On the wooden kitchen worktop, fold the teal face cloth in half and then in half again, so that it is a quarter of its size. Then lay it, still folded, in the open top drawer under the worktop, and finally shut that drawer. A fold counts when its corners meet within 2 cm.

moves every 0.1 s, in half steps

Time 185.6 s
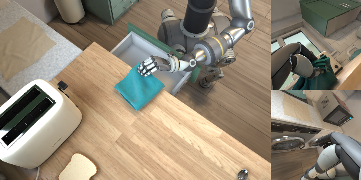C564 R460645485500600500400500492081t513490603i518589604m503589605r489590602l476588586e489601567 L497683362412538471541591499005t513473605i516455606m503456606r490461602l477460592e609683415

L499518520484504482500r500501500
L500520521488504480500
L500522518491504482500
L501520514493502484500
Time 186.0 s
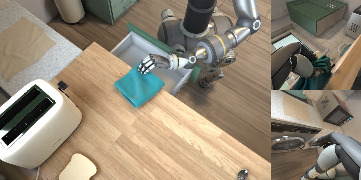C564 R460645485500600500400499492081t513490603i518589604m503589605r489590602l476588586e489601567 L497688365417547469552585490005t514473605i516455606m503456606r489461602l477460592e613679412

L501520514497500487500
L501518511501498490500
L501516508502498491500
L501514508504498493500
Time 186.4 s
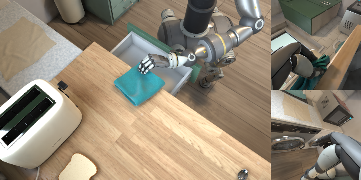C564 R460645485500600500400500492081t513490603i518589604m503589605r489590602l476588586e489601567 L498691368421553469558581491005t514474605i516455606m503456606r489461602l477460592e615677411

hold
hold
L500502500
hold
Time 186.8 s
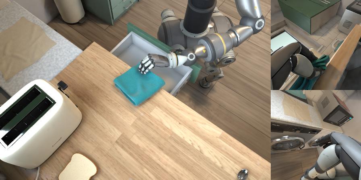C564 R460645485500600500400499492081t513490603i518589604m503589605r489590602l476588586e489601567 L498692368422554469559580492005t514474605i516455606m503456606r489461602l477460592e616676411

hold
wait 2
L503498503
L506494508
L508494509503498500500
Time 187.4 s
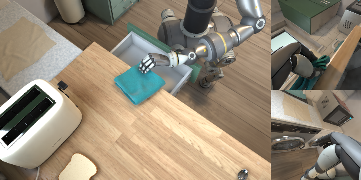C564 R460645485500600500400500492081t513490603i518589604m503589605r489590602l476588586e489601567 L499692369422554469559580492005t514474605i516455606m503456606r489461602l477460592e617676411

L504496508504498501500
L500500506504498501500t500485496i501506498m500503498r500497500l499497500
L496500502503498503500t499490498i501502499m500500499r500494500l499494500
L496498499503496503500t499498499i501495499m500494499r500489500l499486501
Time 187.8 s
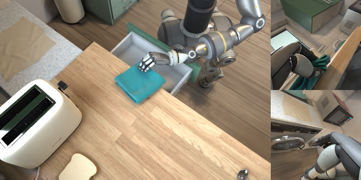C564 R460645485500600500400499492081t513490603i518589604m503589605r489590602l476588586e489601567 L498691370422554469558581495007t514473605i518453606m503454606r489457602l476456592e617677413

L496496499504496501500t499495499i500499499m500498499r500494500l501495500
L494496500504496501500t498498499i500497499m500495499r500493500l501494500
L493498499503494500500t498497499m500497499r500497500
L493502499504490498500t498502499i500495499m501494499r500494500l500494500
